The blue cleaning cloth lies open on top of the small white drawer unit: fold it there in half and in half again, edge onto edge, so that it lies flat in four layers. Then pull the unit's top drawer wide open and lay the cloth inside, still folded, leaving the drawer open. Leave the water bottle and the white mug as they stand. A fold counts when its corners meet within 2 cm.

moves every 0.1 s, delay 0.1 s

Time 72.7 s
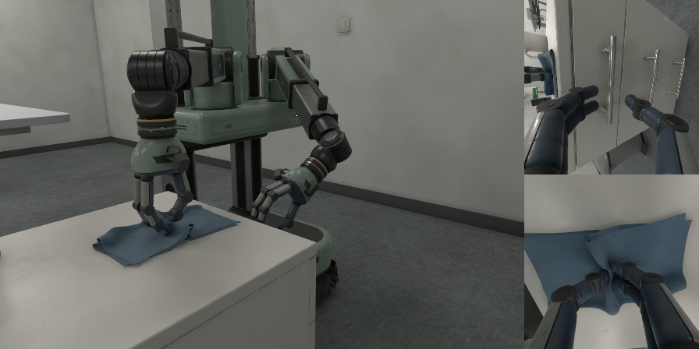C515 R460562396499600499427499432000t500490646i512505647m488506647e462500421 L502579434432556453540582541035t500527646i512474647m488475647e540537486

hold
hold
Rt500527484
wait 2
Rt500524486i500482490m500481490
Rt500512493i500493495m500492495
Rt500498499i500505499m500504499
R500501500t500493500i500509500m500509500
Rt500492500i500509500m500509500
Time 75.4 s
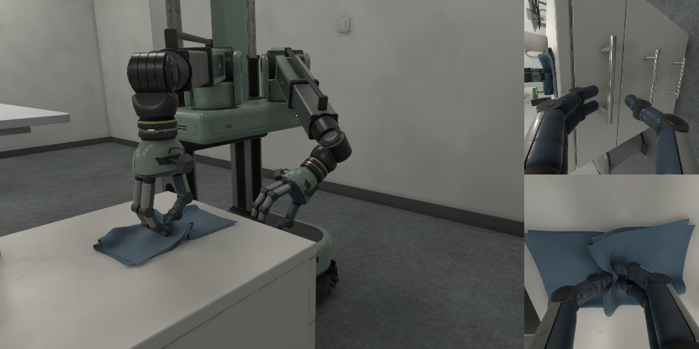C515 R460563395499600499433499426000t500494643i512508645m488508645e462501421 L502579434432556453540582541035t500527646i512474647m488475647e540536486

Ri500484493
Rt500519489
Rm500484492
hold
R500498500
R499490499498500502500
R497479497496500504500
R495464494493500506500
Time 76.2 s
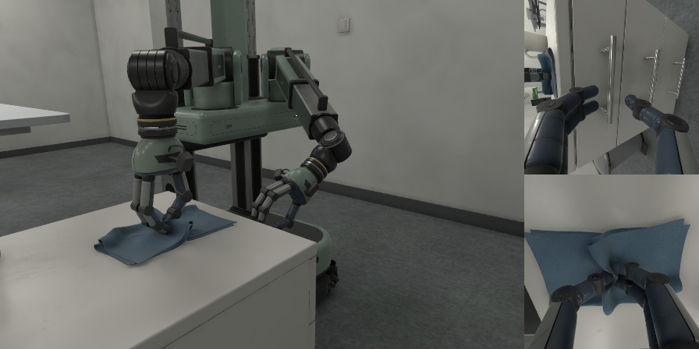C515 R460561395498600498433497426000t500494643i512507645m488507645e462500421 L502579434432556453540582541035t500527646i512474647m488475647e540537486

R492453491491500508500
R489450487488500510500
R487454484487500511500
R484461481486500513500
R482467479485500513500
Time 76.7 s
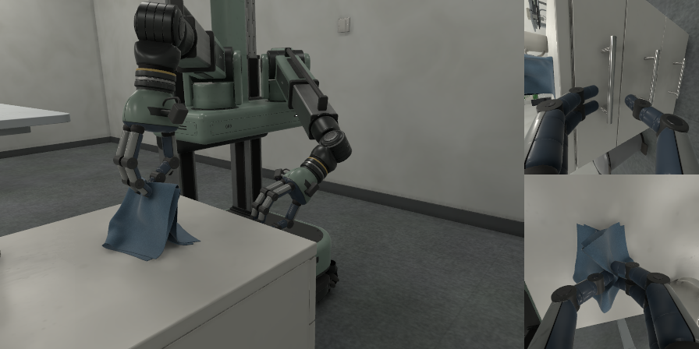C515 R455543390485597483434477428000t500494643i512507645m488507645e464486425 L502579434432556453540582541035t500527646i512474647m488475647e540537486

R483474481487500512500
R487480485489500509500i500484492
R492487492
R497494497497500503500
hold
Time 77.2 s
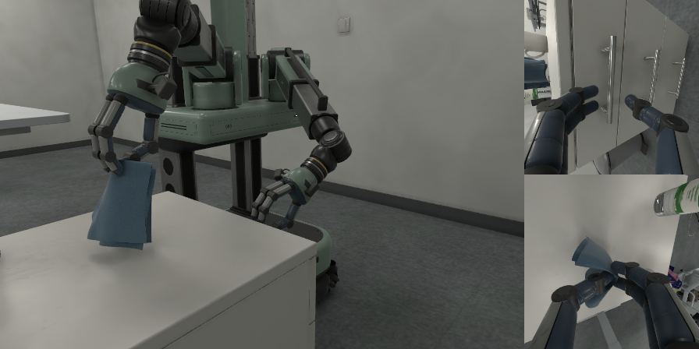C515 R449533383471590468439457433000t500494643i512507645m488507645e466481427 L502579434432556453540582541035t500527646i512474647m488475647e540537486

R501499500
hold
hold
hold
hold
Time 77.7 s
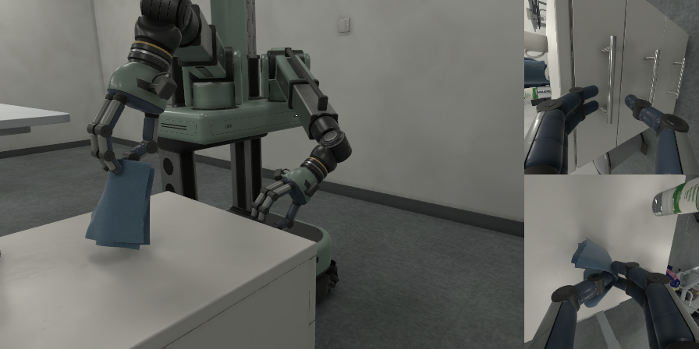C515 R448533382470590468440456433000t500494643i512507645m488507645e466481427 L502579434432556453540582541035t500527646i512474647m488475647e540536486

hold
hold
hold
hold
hold
hold
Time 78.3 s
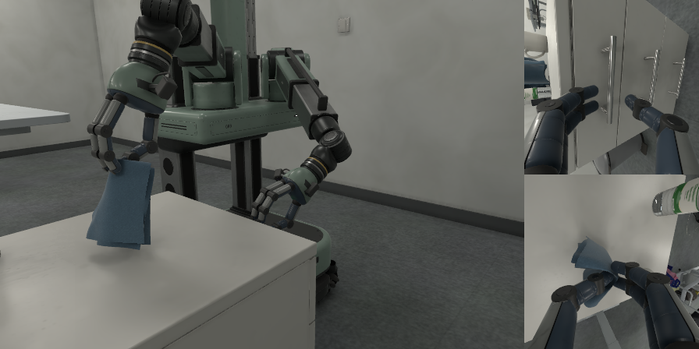C515 R448533382470590468440456433000t500494643i512507645m488507645e466481427 L502579434432556453540582541035t500527646i512474647m488475647e540537486

hold
hold
hold
hold
hold
R504504505
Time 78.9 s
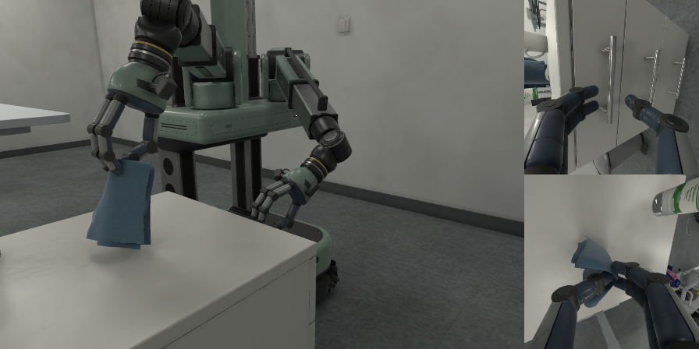C515 R448533382470590468440456433000t500494643i512507645m488507645e466481427 L502579434432556453540582541035t500527646i512474647m488475647e540537486

R508510510500500499500
R516513519501500499500
R522513525
R526513529501500499500
R526514530501500499500
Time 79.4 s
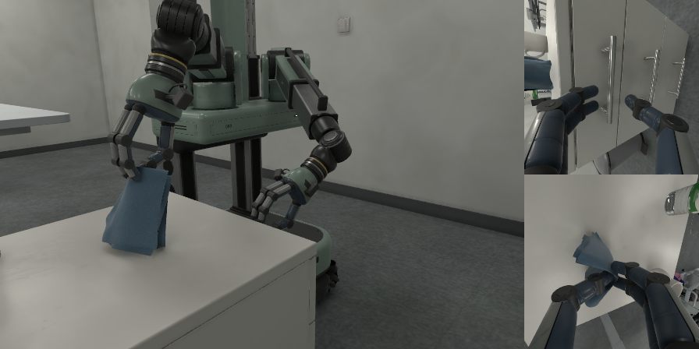C515 R454538389471590469439457433000t500494643i512507645m488507645e470484432 L502579434432556453540582541035t500527646i512474647m488475647e540537486

R526515530
R524516528501500499500
R517511519
R508505510501500499500
hold
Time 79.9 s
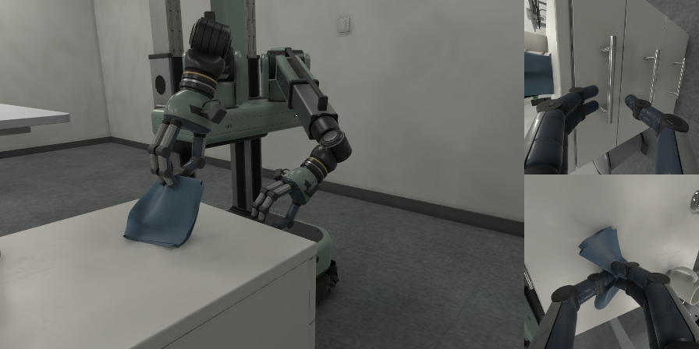C515 R464544400473591469439459433000t500494643i512507645m488507645e478490443 L502579434432556453540582541035t500527646i512474647m488475647e540537486

hold
R500499500
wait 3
R500499500
hold
hold
R509508510
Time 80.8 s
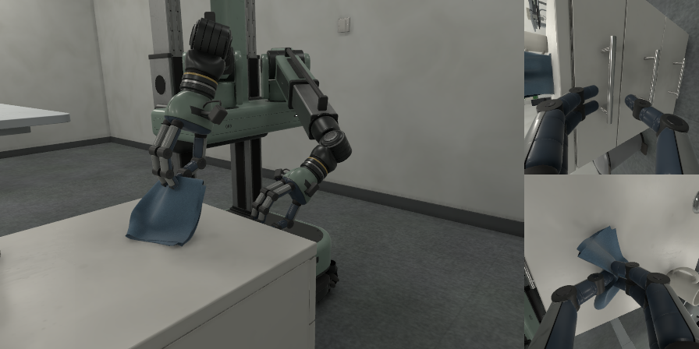C515 R464545400473592470438460432000t500494643i512507645m488507645e478490443 L502579434432556453540582541035t500527646i512474647m488475647e540537486

R517517519501500500500
R523524526
R523526527501500499500
R521525525501500499500
R520523523
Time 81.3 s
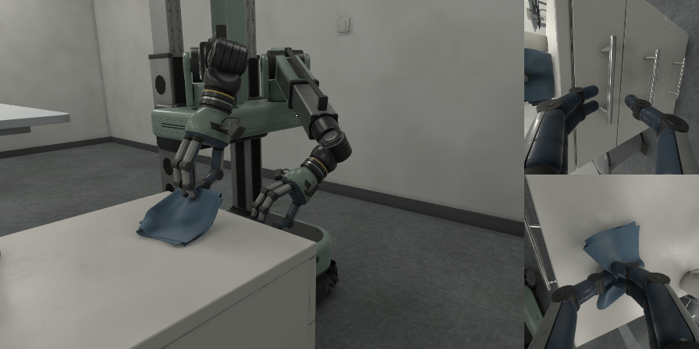C515 R472553408473592471438461432000t500494643i512507645m488507645e483496450 L502579434432556453540582541035t500527646i512474647m488475647e540537486

R516517518501500499500
R512512513502500498500
R506506507
hold
R501500501500500500500
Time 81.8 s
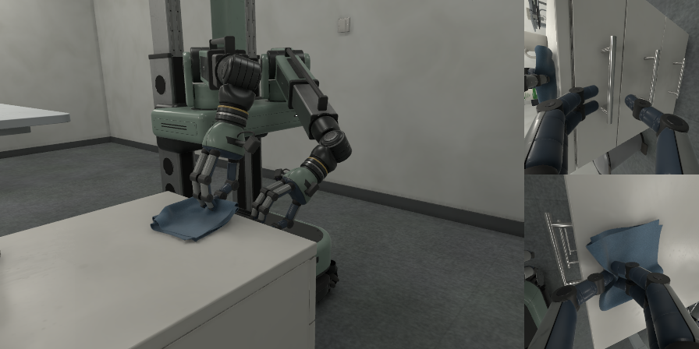C515 R477560415475593473438463431000t500494643i512507645m488507645e487501456 L502579434432556453540582541035t500527646i512474647m488475647e540536486

hold
hold
R501499502494500505500
R502500503488500510500
R504500504484500514500
R504500504483500515500
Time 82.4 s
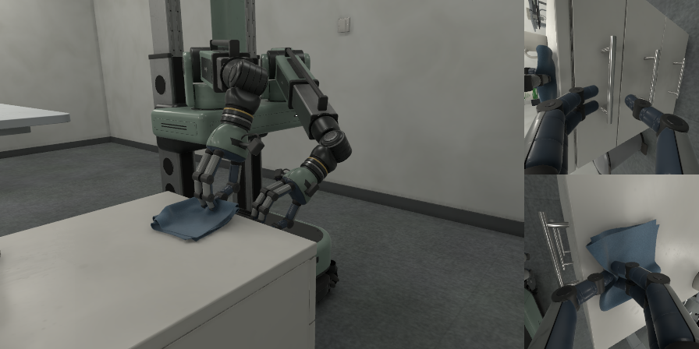C515 R477560415469588465441453435000t500494643i512507645m488507645e489503459 L502579434432556453540582541035t500527646i512474647m488475647e540537486

R504501504483500516500
R504501504483500515500
R504500504487500511500
R504500504491500507500
hold
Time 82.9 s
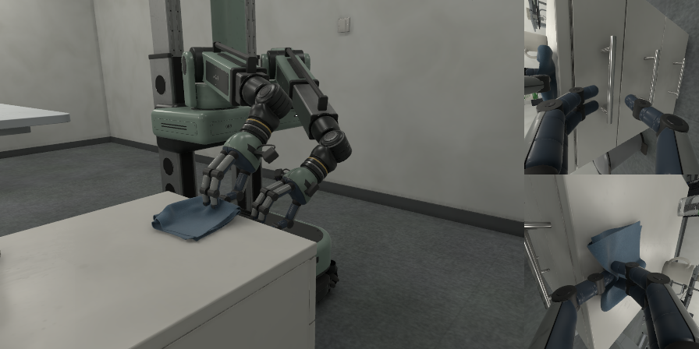C515 R479560416452570447453428449000t500494643i512507645m488507645e498512470 L502579434432556453540582541035t500527646i512474647m488475647e540536486

hold
hold
hold
R499499499506500495500 L497502498
R498498498512500490500 L492505495
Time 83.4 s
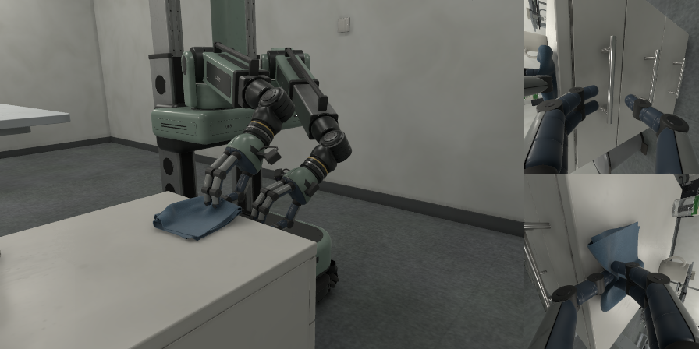C515 R479561416451568445454426450000t500494643i512507645m488507645e499514472 L502579434432556453540582541035t500527646i512474647m488475647e540537486

R497497497516500486500 L486510491
R497496497517500485500 L482513488
R497496497517500485500 L480516486
R497496497516500486500t500518490i500485492 L480516486
R498497498512500489500t500509495i500492496m500492496 L483514488
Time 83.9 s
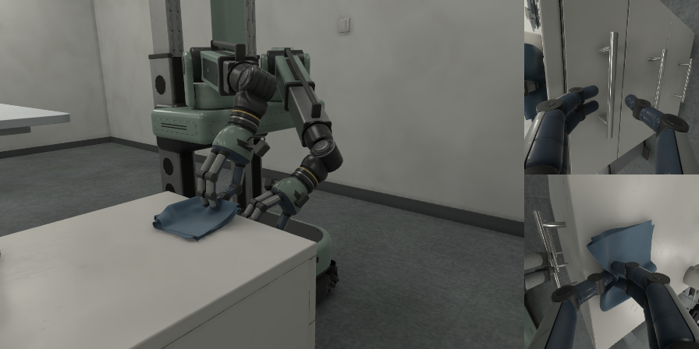C515 R478560416465585462442448437000t500494643i512507645m488507645e492505463 L496584430432556453540582541035t500527646i512474647m488475647e536541482

R500497499508499493500t500492501i500507500m500507500 L487510491t500495500i500506500m500505500
R501497500504500496500t500480502i500518501m500517501 L493505495
R501497501t500478503i500520502m500519502 Lt500495500i500506500m500505500
R502497503i500515501 Lt500495500i500506500m500505500
R503497504t500493501i500506501m500507501 L500499500t500495500i500506500m500505500
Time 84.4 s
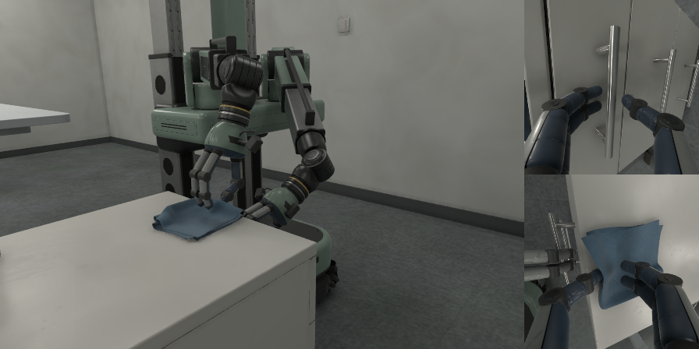C515 R478559416475593472437463432029t500476645i512523646m488522646e487501457 L491588427432556453540582541025t500522646i512480647m488479647e531545479

R504497504m500502500 Lt500495500i500506500m500505500
R504497505 Lt500495500i500506500m500505500
R505497506 Lt500495500i500506500m500505500
R506496507t500501500 Lt500495500i500506500m500505500
R507495507 Lt500495500i500506499m500505500
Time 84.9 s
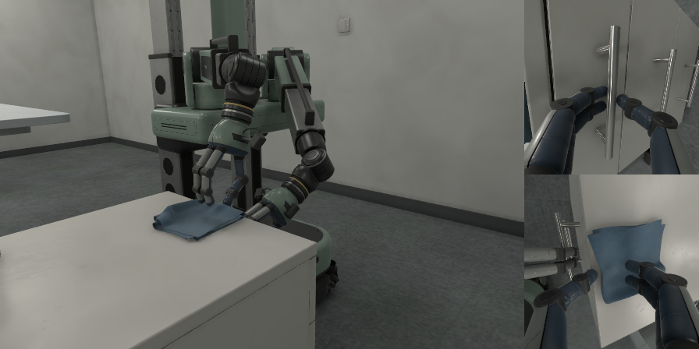C515 R480559418475593472437463432036t500472646i512526647m488526647e488500459 L491588427432556453540582541010t500514646i512488647m488486647e531545479

R507495508 Lt500495500i500507499m500505500
R508493508 Lt500495500i500502499m500505500
R507490508501500499500 Lt500499500m500505500
R504484505505500496500 Lt500495498i500505498m500503499
R500479500511500491500 Lt500487493i500513494m500509495
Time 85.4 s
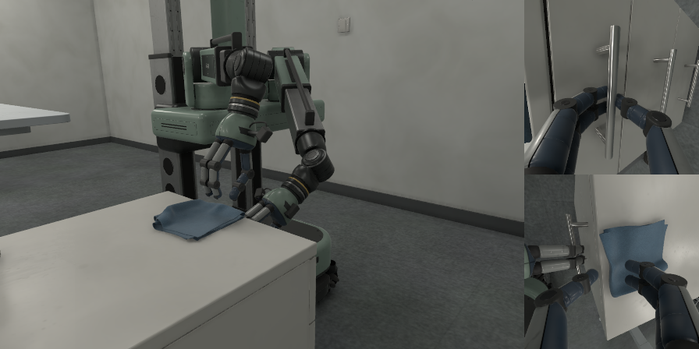C515 R483556421475593472437463432036t500473646i512526647m488526647e491499461 L491588427432556453540582541001t500510646i512491647m488493647e531545478

R494477493515500488500 Lt500478488i500520491m500515492
R490478487516500486500 Lt500476486i500522489m500516491
R486482484515500486500
R485487484513499488500 Lm500513493
R489493489509499492500 Lm500512494
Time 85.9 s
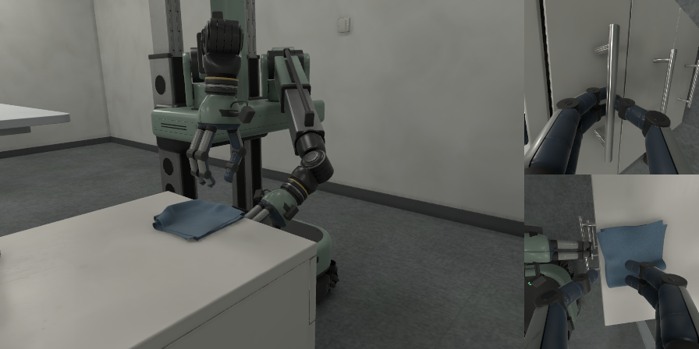C515 R480548417494600493433491426036t500473646i512526647m488526647e481489448 L490589426432557453540582542000t500506644i512495646m488498644e531545478

Lt500480488
hold
hold
L506496505
L509496509
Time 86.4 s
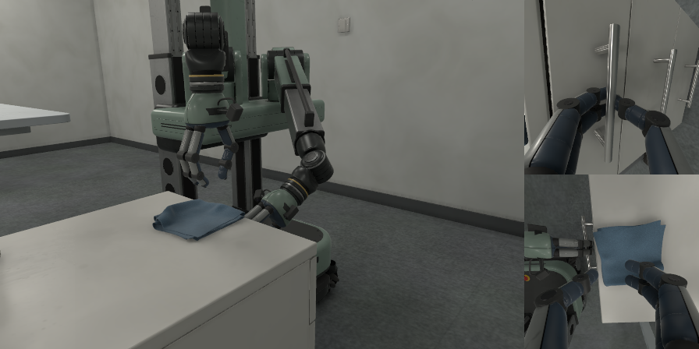C515 R478547415499600499433499426036t500473646i512526647m488526647e476487441 L490589426432557453540582542000t500505644i512495646m488498644e531545478

L516496516
L521495522
L529495530
L534496536
L538496540
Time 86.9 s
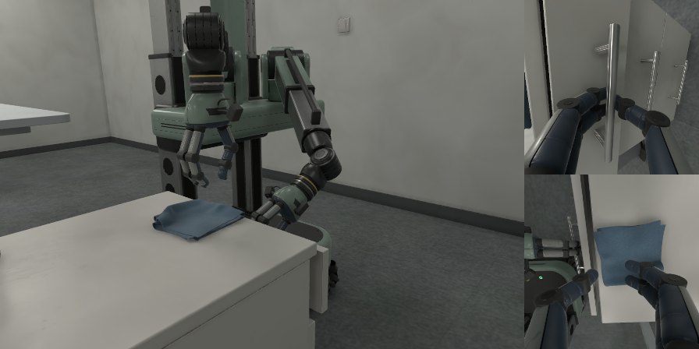C515 R478547415499600499433499426036t500473646i512526647m488526647e476487441 L498589434432557453539582542000t500505644i512495646m488498644e536545484

L539496542
L539495542
L539495541
L539495541
L539496541
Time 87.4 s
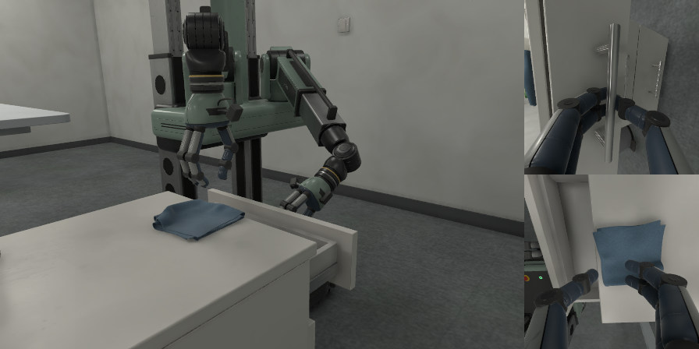C515 R478547415499600499433499426036t500473646i512526647m488526647e476487441 L514589451432556453539582542000t500505644i512496646m488498644e549544501

L539496541
L539496541
L539496541i500519490m500510495
L539496541
L539496541
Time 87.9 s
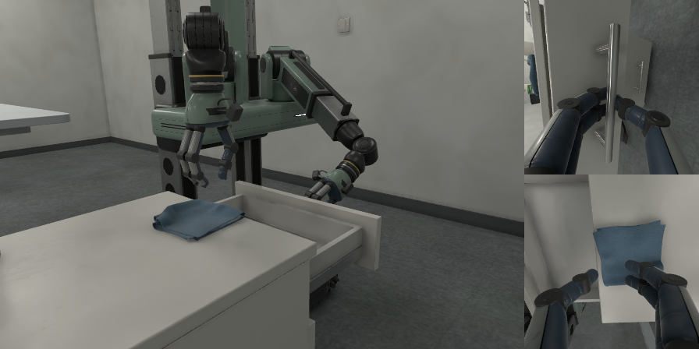C515 R478547415499600499433499426036t500473646i512526647m488526647e476487441 L530589468432556453539582542000t500505644i512496646m488498644e562544516

L539496541m500513493
L539496541
L540496541
L540496541
L539496541
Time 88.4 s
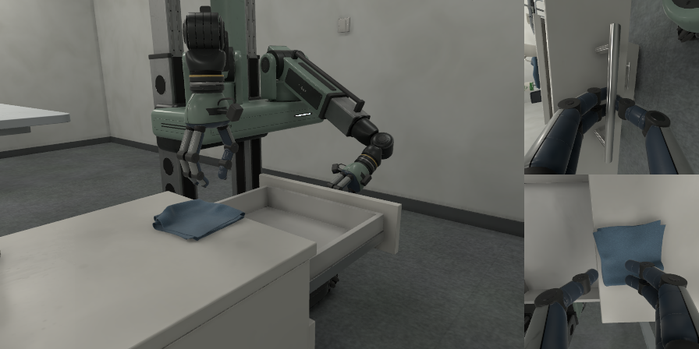C515 R478547415499600499433499426036t500473646i512526647m488526647e476487441 L547589486432556453539582541000t500505644i512496646m488499644e574543531

L539496541
L538496539
L532496532i500518490
R500499500 L523496523
L513496513
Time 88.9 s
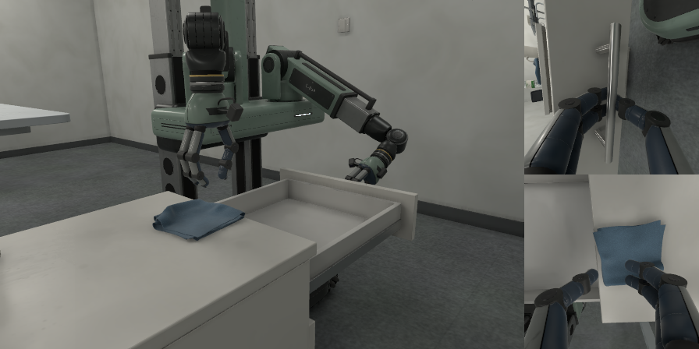C515 R478547415499600499433499426036t500473646i512526647m488526647e476487441 L561589500432556453539582541000t500506644i512497646m488499644e587543545

L507496506
hold
hold
R500514504500497500500 Lt500484492i500513493m500509495
R499528506500494500500 Lt500495498i500505498m500503499
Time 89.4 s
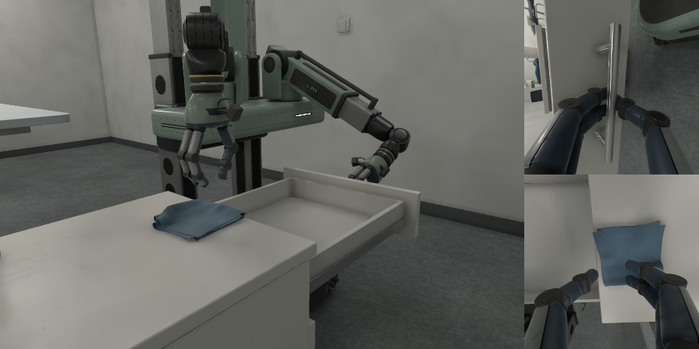C515 R478547415499600499433498426036t500473646i512526647m488526647e476487441 L564589504432556453539582542000t500505644i512497646m488499644e589543547

R499535506 Lt500501500i500499500m500499500
R500531503500497500500 Lt500503500i500497500m500497500
R500524501 Lt500504500i500495500m500495500
R500518501 Lt500517500i500484499m500480501
R500511500 Lt500523499i500475499m500477501
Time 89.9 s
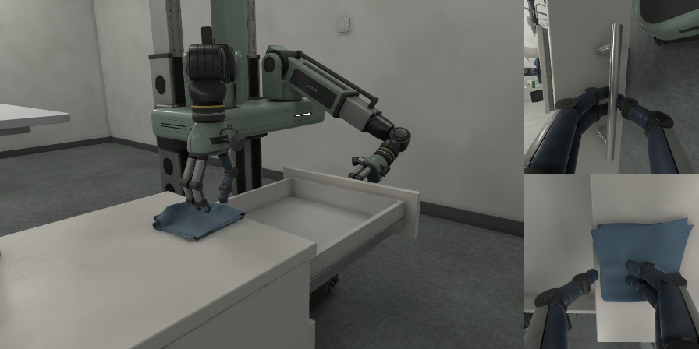C515 R477560417499600499437499422036t500473646i512526647m488526647e476498442 L564588504432556453539582541000t500511645i512493646m488495644e589542547

R500507500 Lt500520500i500479500m500479502
R500503500 Lt500508500i500488501
Li500497501m500495501
Ri500501500 Lt500498501
Rt500506500i500494500m500495500
Rt500512500i500488500m500488500
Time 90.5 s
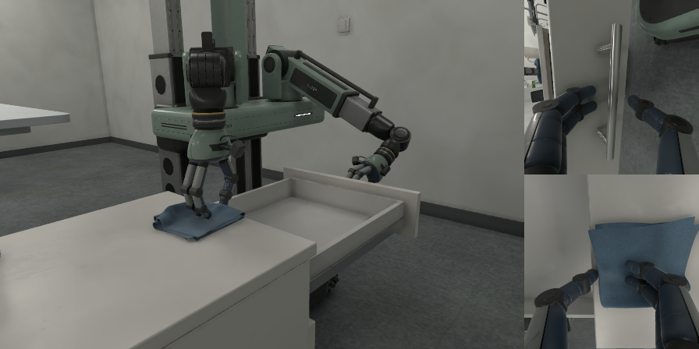C515 R477562417499600498437498422035t500473646i512526646m488526646e475500442 L564588504432556453540582541041t500530645i512471647m488473646e589542547

Rt500512500
Ri500489500m500489500
Rt500506500i500495500m500495500
Ri500496500m500496500
Rt500509496i500495498m500494498
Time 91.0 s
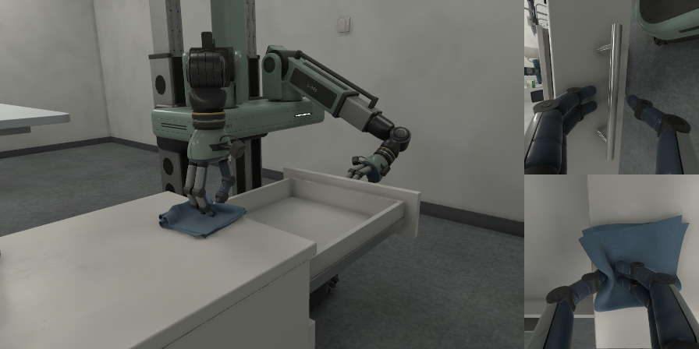C515 R477562417499600498437498422010t500486646i512513646m488513646e475500442 L564588504432556453540582541040t500529646i512472647m488473646e589542547

Rt500517492i500488495m500487495
Rt500518490i500486494m500486494 L501498500
Rt500513494i500490496m500490496 L504496502
Rt500510495i500491497m500492497 L507493505
Rt500508497i500493498m500494498 L512489509
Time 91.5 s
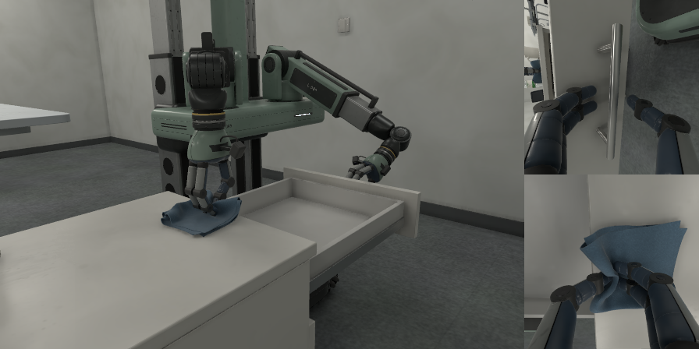C515 R477563417499600499437498422000t500493643i512509645m488508645e475500442 L564588504432556453540582541040t500529646i512472647m488473646e590542547

L516486512
Rt500507497i500494498m500495498 L519484514
Rt500506497 L520484514
Rt500505498i500495499m500496499 L517486511
Rt500504499i500496499m500497499 L512489509
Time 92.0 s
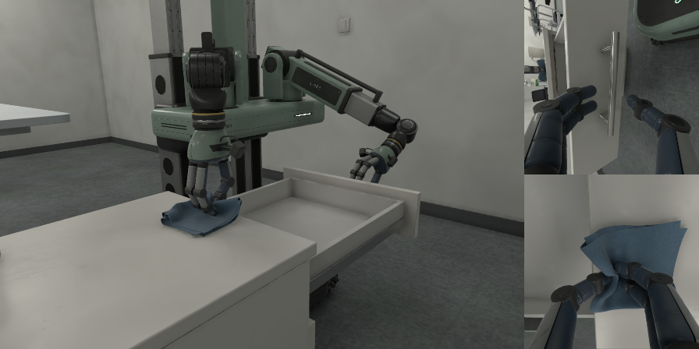C515 R477563417499600499437498422000t500493643i512510645m488509645e475500442 L571582509432556453540582541040t500529646i512472647m488473646e595537551

Rt500503499 L507493505
Ri500497499m500498499
Rt500502499
Rt500501500i500498500m500499500
hold
Rt500501500i500499500
hold
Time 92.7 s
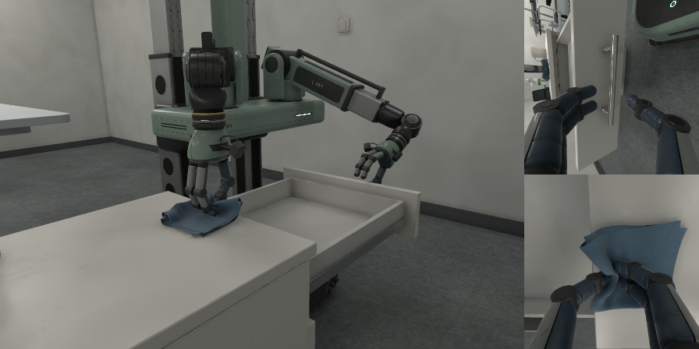C515 R477562417499600499437498422001t500491645i512510646m488509646e475500442 L575579511432556453540582541040t500529646i512472647m488473646e598535553

Rt500501500m500500501
Rt500500501
Ri500500501m500501500
L500500499
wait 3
Rt500502499i500498500m500498500
Rt500509495i500493497m500492497
Rt500518491i500486494m500486495
Rt500523486i500482491m500482491
Rt500522487m500483492
R501498500
R501494500
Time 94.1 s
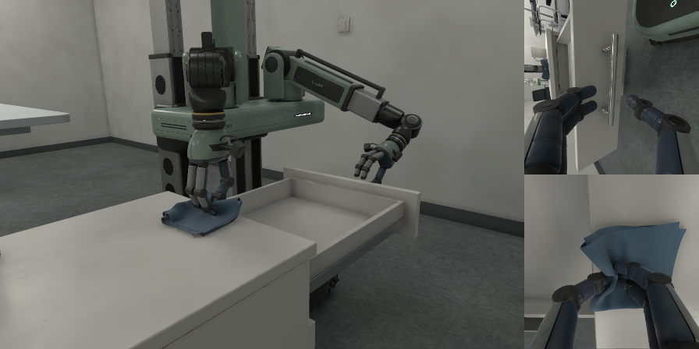C515 R477562417499600499437498422000t500493644i512509646m488508645e475500442 L575580511432556453540582541040t500529646i512472647m488473646e598535553

R500487500
R500478501i500483492
R501466502
R503456503
R506451507
